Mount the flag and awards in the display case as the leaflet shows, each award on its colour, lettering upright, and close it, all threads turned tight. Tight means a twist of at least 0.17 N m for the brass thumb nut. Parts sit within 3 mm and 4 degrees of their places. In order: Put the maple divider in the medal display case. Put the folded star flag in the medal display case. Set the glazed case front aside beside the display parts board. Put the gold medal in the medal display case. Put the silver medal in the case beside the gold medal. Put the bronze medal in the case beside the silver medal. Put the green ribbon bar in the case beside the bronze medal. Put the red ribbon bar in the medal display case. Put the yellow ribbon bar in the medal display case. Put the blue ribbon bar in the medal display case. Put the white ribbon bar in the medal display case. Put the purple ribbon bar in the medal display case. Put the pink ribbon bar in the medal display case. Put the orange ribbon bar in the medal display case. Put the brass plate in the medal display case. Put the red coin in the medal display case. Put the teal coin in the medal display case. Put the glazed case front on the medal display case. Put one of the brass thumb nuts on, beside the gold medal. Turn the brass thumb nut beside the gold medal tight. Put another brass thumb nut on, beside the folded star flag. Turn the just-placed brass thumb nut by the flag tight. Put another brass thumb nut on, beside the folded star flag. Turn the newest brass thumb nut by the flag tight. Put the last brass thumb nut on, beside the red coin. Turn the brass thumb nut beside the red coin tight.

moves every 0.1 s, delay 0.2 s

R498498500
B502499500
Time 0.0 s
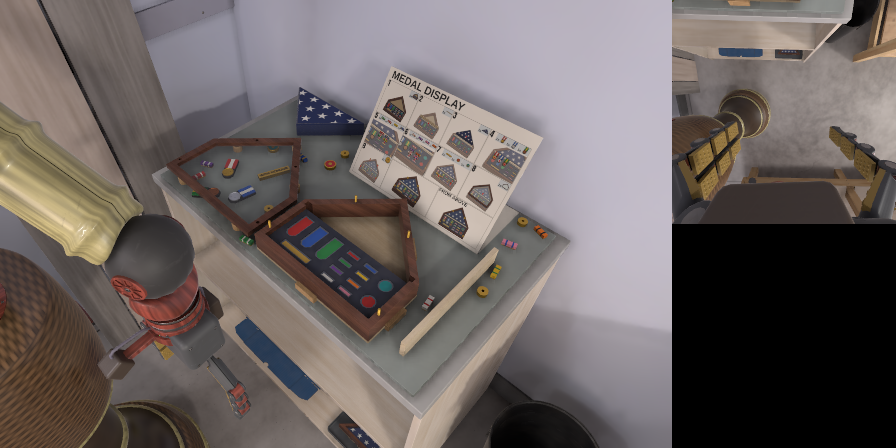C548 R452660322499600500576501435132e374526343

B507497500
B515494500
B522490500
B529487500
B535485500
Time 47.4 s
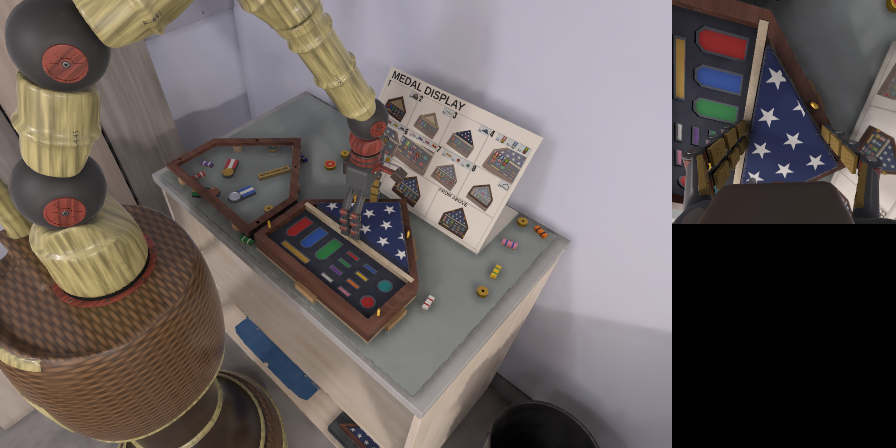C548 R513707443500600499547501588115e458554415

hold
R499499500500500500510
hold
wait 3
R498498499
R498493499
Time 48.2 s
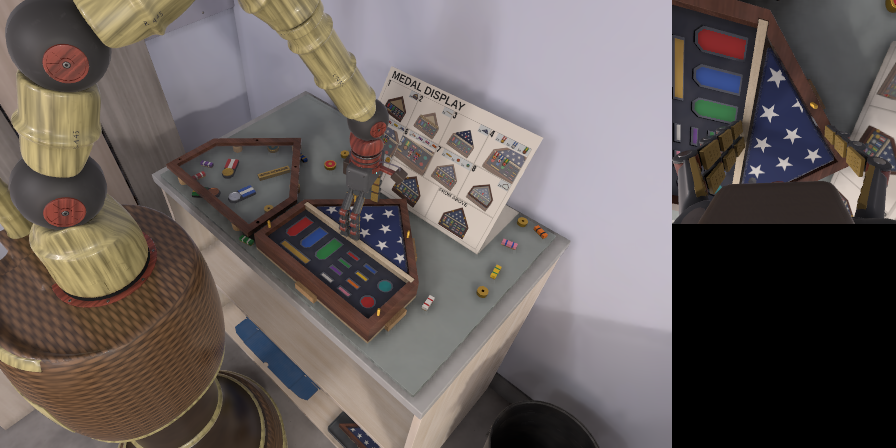C548 R513707444500600499547501588125e459554415

R498485500
R498472502
R497460504
R492450513500501500460
R484445525500503500460
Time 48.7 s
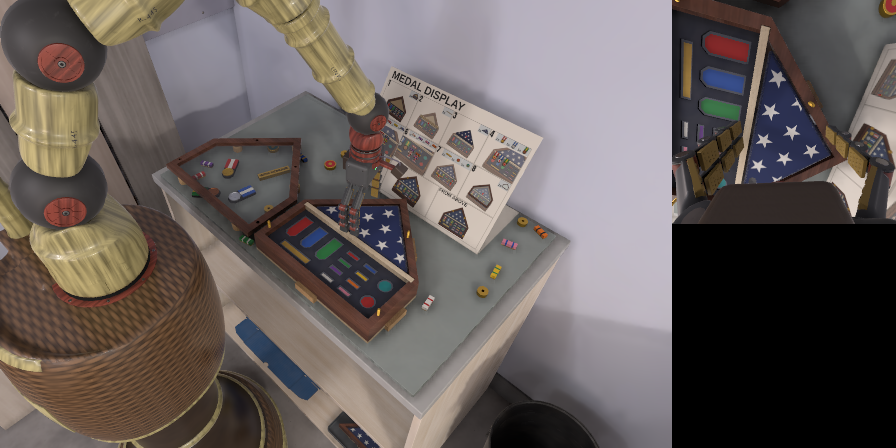C548 R513704444500600499547501588125e456551414

R476451540500505500460
R468466551500506501500
R464484559500505501460
R463498562501505501460
R462508562501505501460
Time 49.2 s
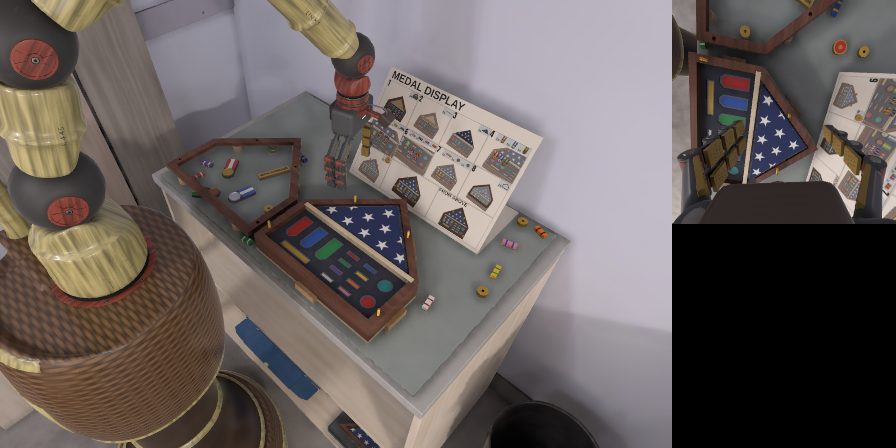C548 R504679458500600499553501585115e442539415

R462515561501506501465
R462519560501506500500
R463523558502505500500
R464526557502505500500
R465529556502505501500
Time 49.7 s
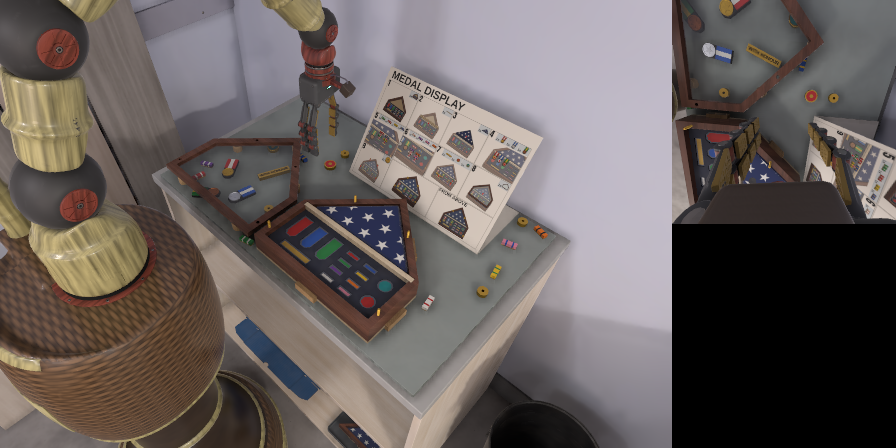C548 R487683490500600498561501579074e436544431

R468529552501505501500
R472527545501505500500
R478522535502505500500
R484516525
R490509514502502501500
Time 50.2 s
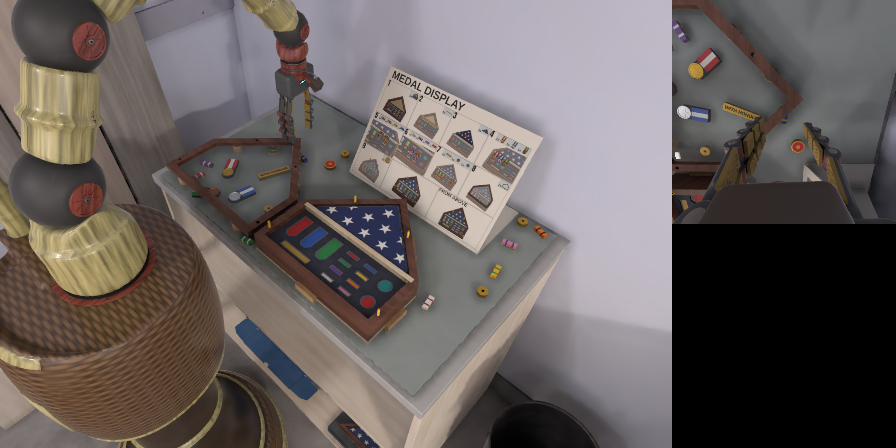C548 R471697517500600498567501574063e432557450

hold
hold
hold
hold
hold
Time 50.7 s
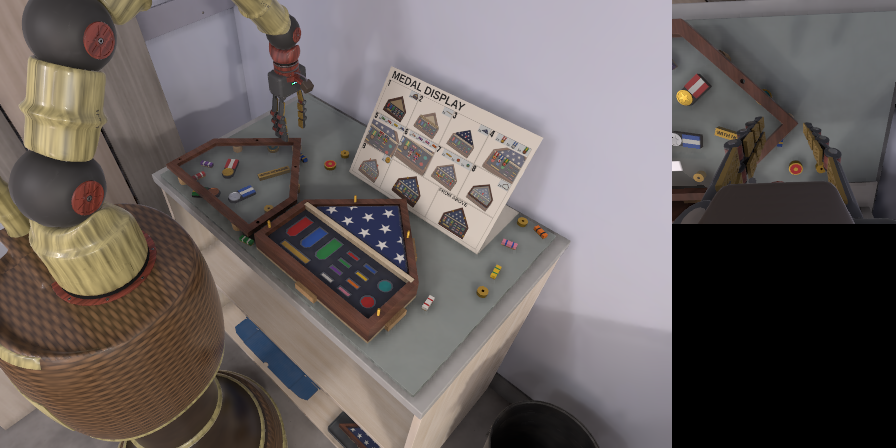C548 R466702525500600500570500571063e431562455

hold
R501499498
hold
R501498498
R501498498
hold
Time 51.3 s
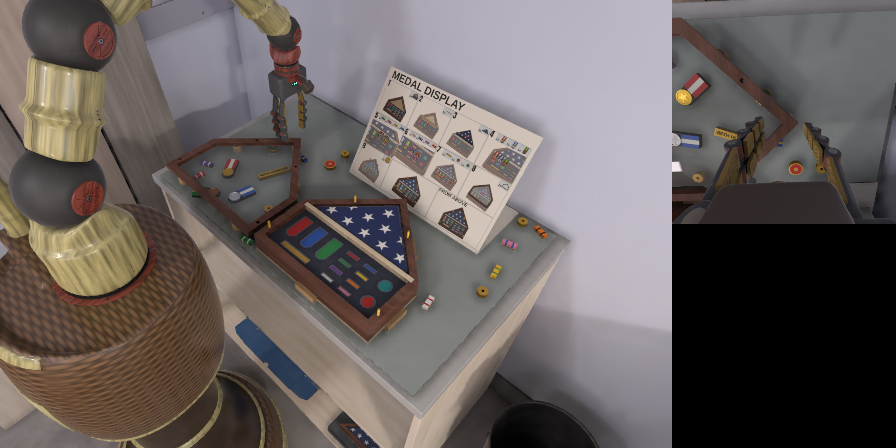C548 R467702524500600500570500571063e431562455

hold
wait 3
R501503498
R502508498
R502514498500501500500
R502516499
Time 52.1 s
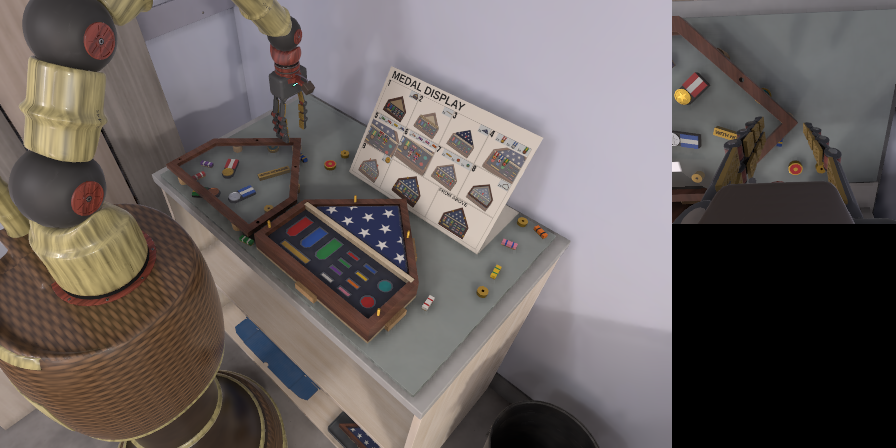C548 R467703524500600500570500571063e432562455

R500515498
R500509498
R500505498
R500503498
hold
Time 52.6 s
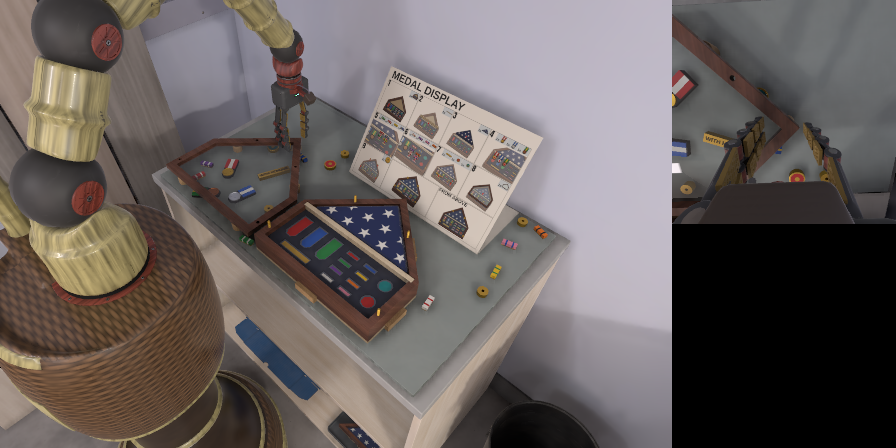C548 R468711524500600500571500571063e433567458

R500499499
R500498499500500500467
hold
hold
hold
hold
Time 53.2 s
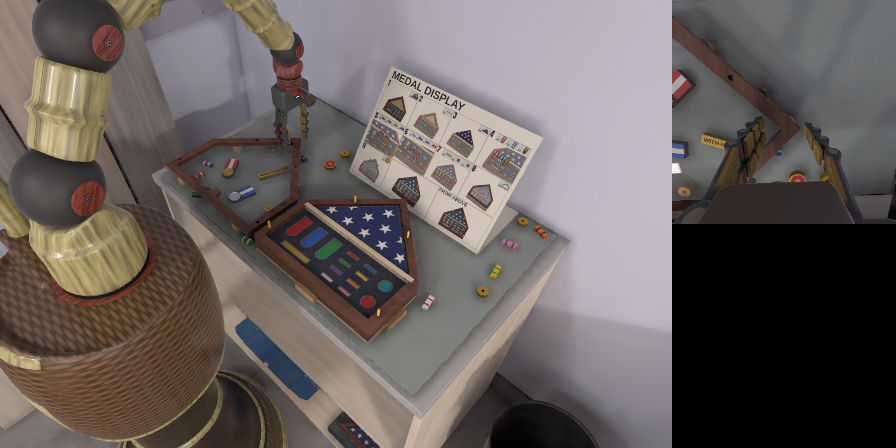C548 R468712524500600500571500571063e434568458

hold
hold
hold
hold
hold
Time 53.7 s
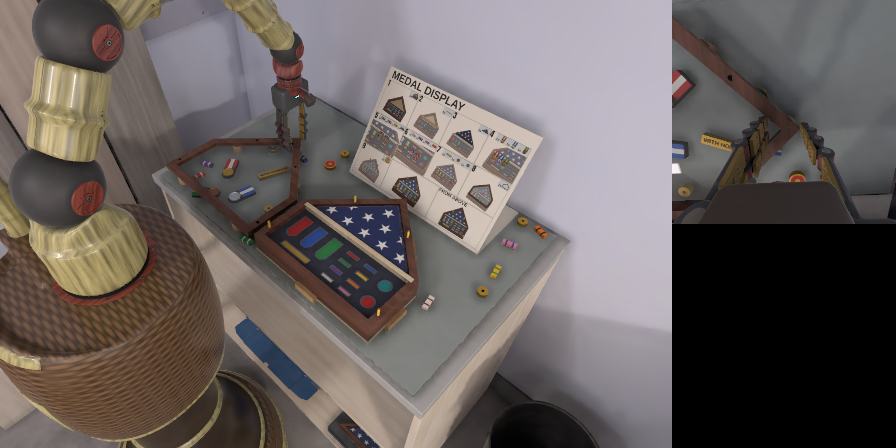C548 R468712524500600500571500571051e433568458

R500497498
R500493498501500498500
R499488498503500497500
R498480498505500495500
R498475497506500494500
R496468495508500492500
R495462494509500491500
R492457492510500490500
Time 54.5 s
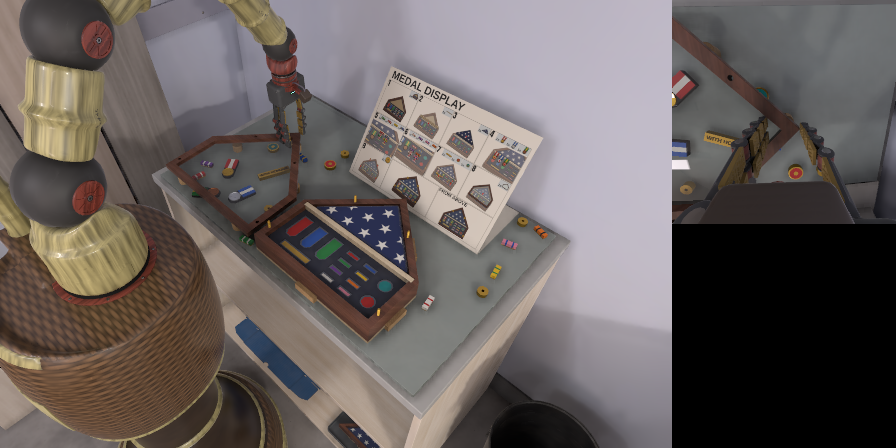C548 R467706524506600506570492570051e430561454

R491456490510500490500
R490458489510500491500
R489463488508500493500
R490468488507500494500
R490473489506500495500
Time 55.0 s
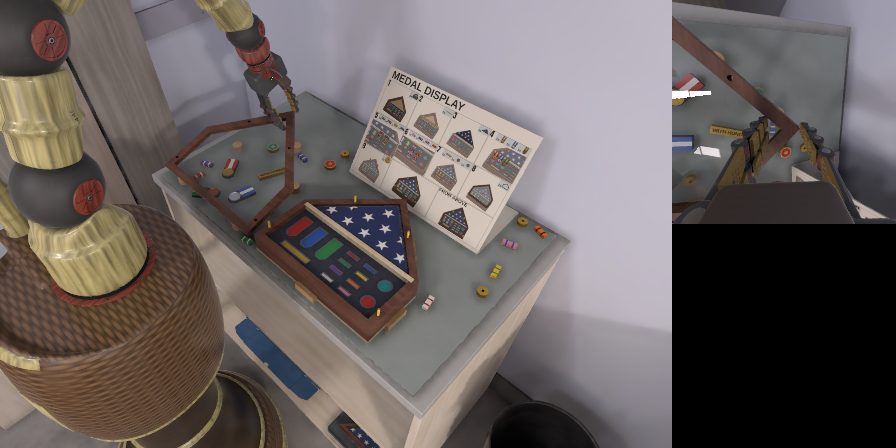C548 R464689520523595523567468567051e418545438

R491476489505500495500
R491478489504500496500
R491480489503500497500
R490481489503500497500
R490482489503500497500
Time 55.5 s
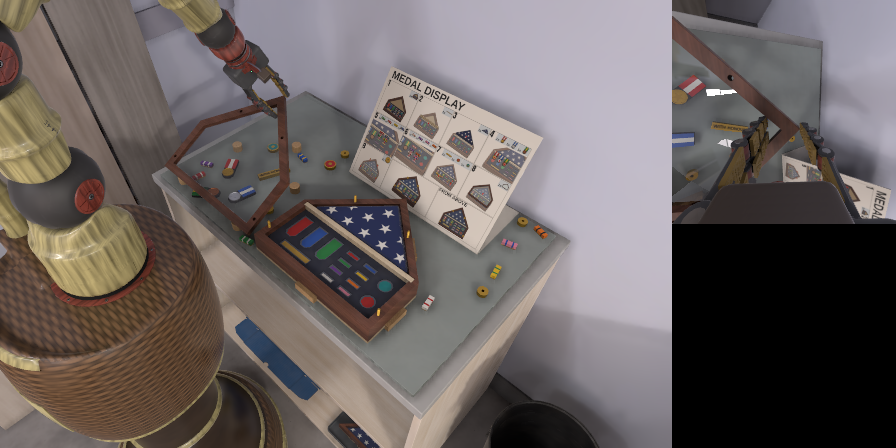C548 R459674515535586536561449561051e408541420

R490482488503500497500
R489482488503500497500
R489482487503500497500
R488482486504501496500
R487481485505500495500
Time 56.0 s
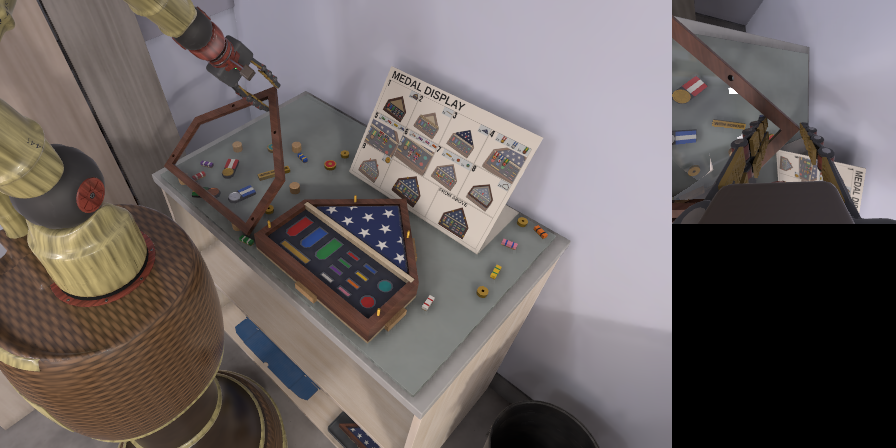C548 R454665511542580543556440557051e400542405

R485479482506500494500
R482478480507500493500
R479477476508500492500e491508458
R477476474508500492500e494502461
R474475471509500491500e499498463
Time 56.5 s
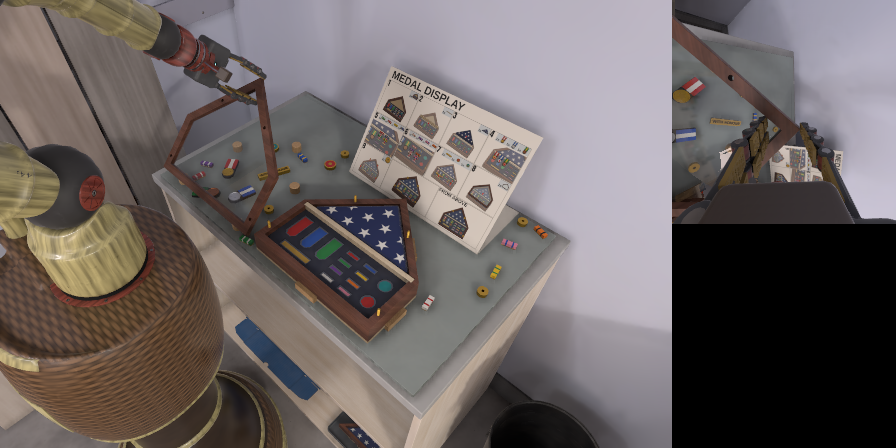C548 R448657504550570551549428549051e393549384

R474473472510500490500e503495466
R479465478509500491500e506492472
R488459489507500493500e506493479
R506465511505500495500e500497500
R522478530505500496500e495499525
